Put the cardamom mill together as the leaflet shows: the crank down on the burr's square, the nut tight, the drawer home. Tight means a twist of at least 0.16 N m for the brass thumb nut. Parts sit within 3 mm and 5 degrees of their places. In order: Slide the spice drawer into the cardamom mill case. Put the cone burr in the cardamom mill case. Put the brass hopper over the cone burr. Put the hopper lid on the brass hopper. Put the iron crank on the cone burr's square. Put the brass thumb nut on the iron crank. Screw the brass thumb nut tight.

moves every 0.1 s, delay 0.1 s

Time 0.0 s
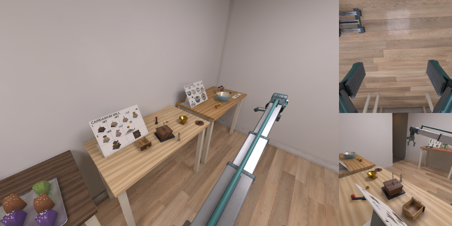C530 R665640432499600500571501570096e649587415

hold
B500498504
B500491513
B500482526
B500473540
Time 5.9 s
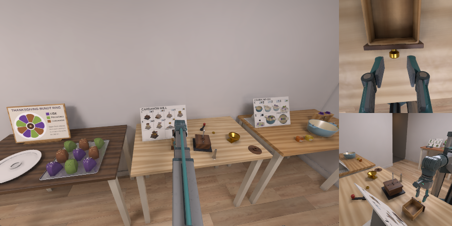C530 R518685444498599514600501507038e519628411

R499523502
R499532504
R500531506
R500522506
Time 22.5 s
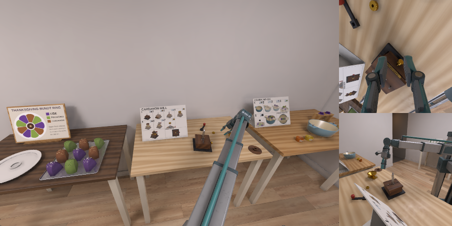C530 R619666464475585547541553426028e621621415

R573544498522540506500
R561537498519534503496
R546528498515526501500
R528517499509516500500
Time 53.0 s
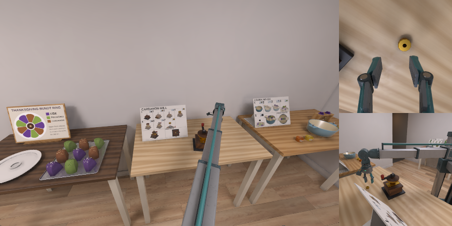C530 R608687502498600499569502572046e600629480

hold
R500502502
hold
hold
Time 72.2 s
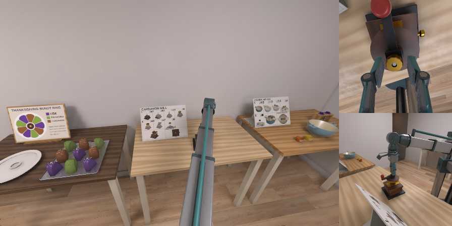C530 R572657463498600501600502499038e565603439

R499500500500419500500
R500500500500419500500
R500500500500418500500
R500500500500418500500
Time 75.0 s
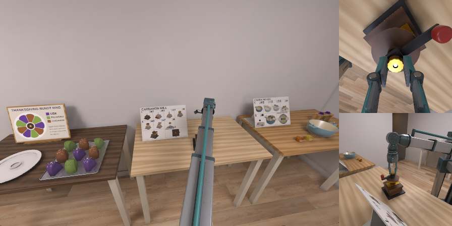C530 R571657463498600500578502562025e565603440

R502500498499583500500
R501500498499583500500
R501500498499583500500
R501500499499583500500
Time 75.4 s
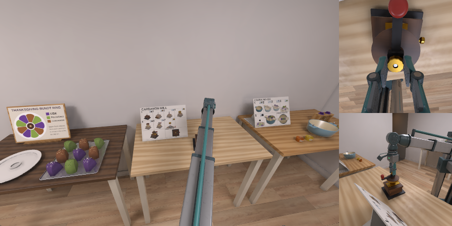C530 R571657464498600501599502489025e565603440

R501500499499583500500
R501500498499583500500
R501500498499582500500
R501500498499582500500
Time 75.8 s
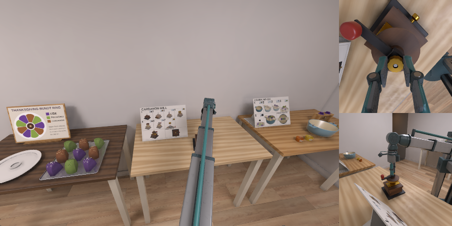C530 R572657464500600502544501410025e565603440

R500500498499582500500
R500500498499583500500
R500500499500583500500
R500500499500583500500
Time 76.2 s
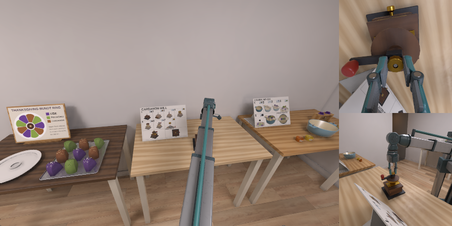C530 R573657464501600501458501409025e565603440

R500500499500583500500
R500500499500582500500
R500500499500573500515
R501500499500532500513
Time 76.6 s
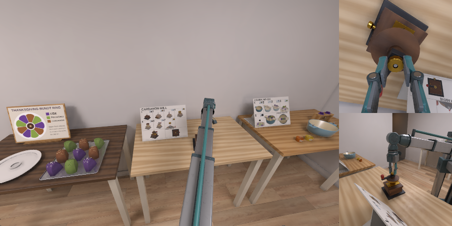C530 R573657463501600500403501476026e565603439

R501500500500484500500
R500500501500446500500
R500500501500427500500
R500500500500421500500
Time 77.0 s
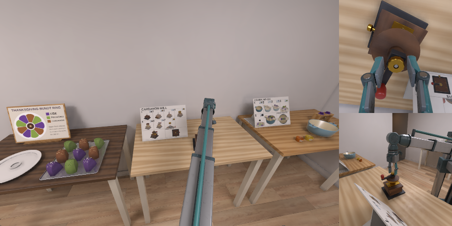C530 R573657463501600500416501446038e565603440

R500501500500419500500
R500501500500419500500
R500501500500419500500
R500500500500419500500
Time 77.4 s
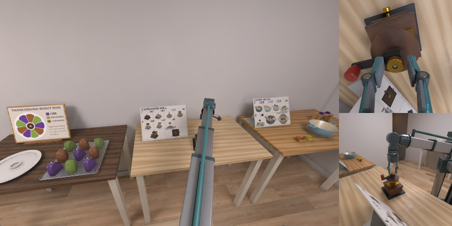C530 R573657464501600501488501401038e565603439

R500500500500418500500
R500500500500418500500
R500500500500418500500
R500500500500419500500
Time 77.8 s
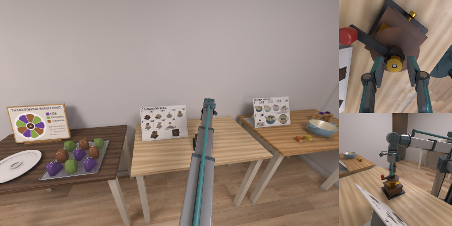C530 R572657464499600502570502429038e565603439

R500500500500419500500
R500500500500419500500
R500499500500419500500
R500499500500419500500
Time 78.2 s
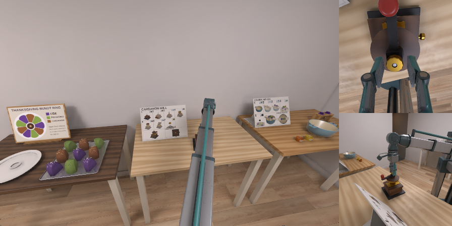C530 R571657463498600501600502510038e565603440

R500499500500419500500
R500500500500418500500
R500501500500418500500
R500501500500418500500
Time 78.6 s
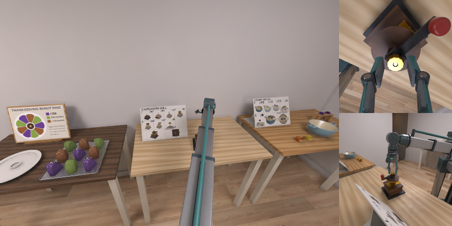C530 R572657463498600499564502577038e565603440

R499500500500419500500
R499500500500419500500
R500500500501419500500
R500500500501419500500
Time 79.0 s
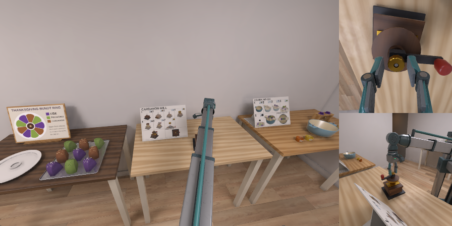C530 R572657462500600498470502595038e565603440

R500500500500423500462
R500500500500443500500
R500500500500467500500
hold
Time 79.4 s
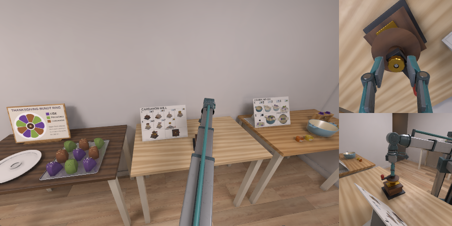C530 R573657463501600499416501554032e565603440

hold
hold
hold
hold
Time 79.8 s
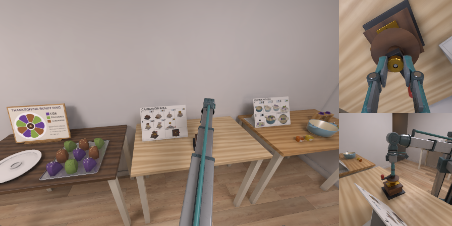C530 R573657463500600499414501551025e565603440

R501500499500525500500
R501500499500550500500
R501500499499571500500
R501500499499579500500
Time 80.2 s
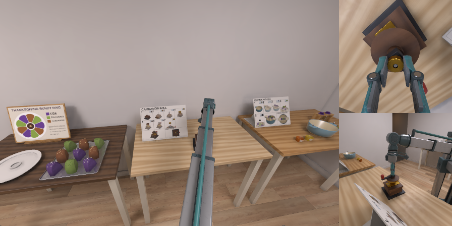C530 R572657463500600499432501573025e565603440

R501500499499581500500
R501500499499582500500
R502500499499582500500
R502500499499583500500
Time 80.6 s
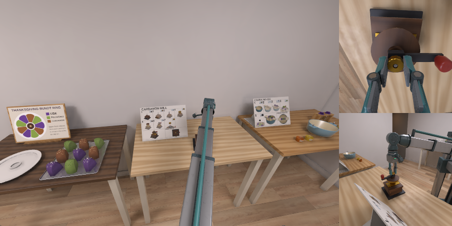C530 R571657463499600499523501597025e565603440

R502500499499583500500
R501500498499583500500
R501499498499583500500
R501499498499583500500
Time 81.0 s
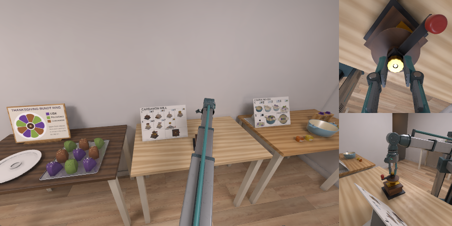C530 R571657463499600500590501543025e565603440

R501499498499583500500
R501499498499583500500
R501499498499582500500
R501499498499582500500
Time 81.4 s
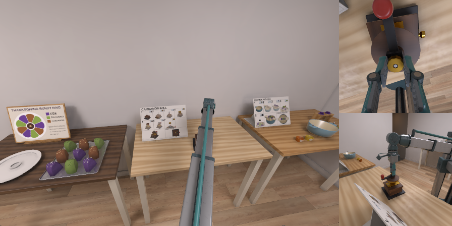C530 R571657464499600501594501467025e565603440

R501499498500583500500
R501499498500583500500
R501499498500583500500
R500499499500583500500
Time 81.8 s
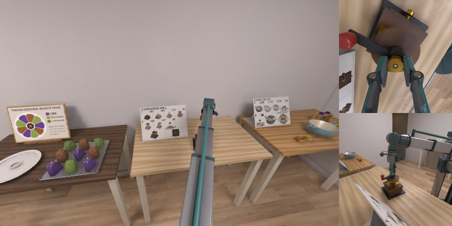C530 R572657464501600501523501403025e565603440

R500499499500583500500
R500500499500582500500
R501500499500582500500
R501500499500582500500
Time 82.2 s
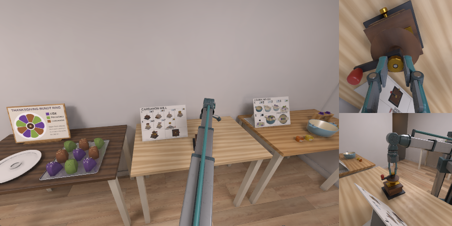C530 R573657464501600501447501415025e565603440

R501500499500582500500
R501500499500574500515
R501500499500533500513
R501500499500485500500
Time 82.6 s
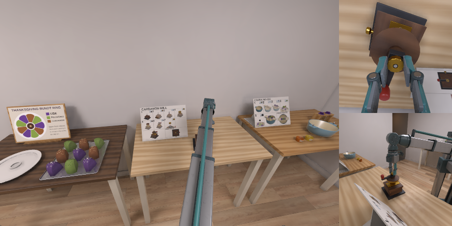C530 R573658463501600499401501487028e565603440

R500500500500447500500
R499500501500429500500
R499500501500423500500
R500500500500421500500
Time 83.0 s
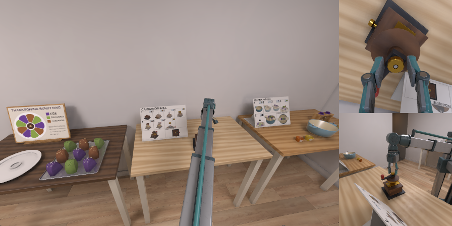C530 R573657464501600500428501431038e565603440

R500500500500420500500
R501500500500420501500
R500500500500421501500
R500500500500421500500
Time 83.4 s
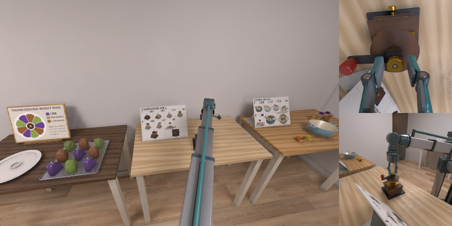C530 R573657464500600501507501400038e565603440

R500500500500421500500
R500500500500420500500
R500500500500420500500
R500500499500420500500
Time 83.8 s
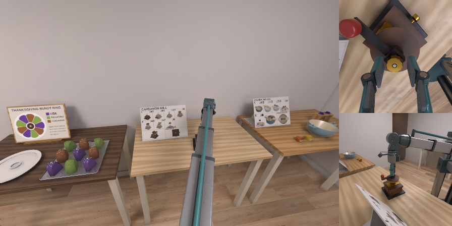C530 R572657464499600501581501441038e565603440

R500500499500421500500
R501500499500421500500
R501500500500421500500
R500500500500421500500
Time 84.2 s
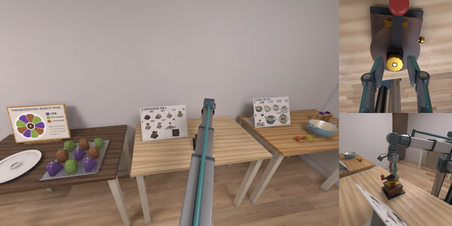C530 R572657463499600500597501524038e565603439

R499500500500420500500
R499500500500424500462
R499500500500445500500
R500500500500468500500
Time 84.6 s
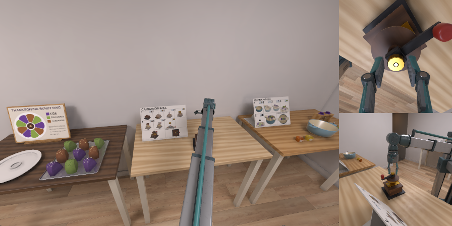C530 R572657462499600499550501587038e565603439

hold
hold
hold
hold
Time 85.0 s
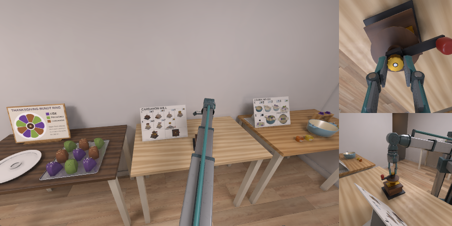C530 R572657463499600499539501592027e565603439

hold
R499500499500521501500
R500500499500542501500
R500500499500560500500
R500500499499567500500
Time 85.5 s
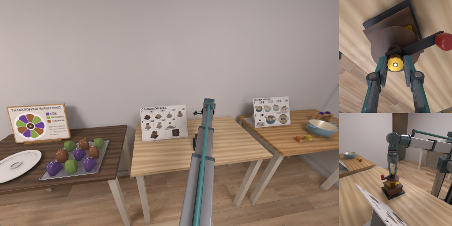C530 R572657463499600500560501580027e565603439

R500500500499568500500
R500500500499568500500
R501500500500569500500
R501500500500569500500
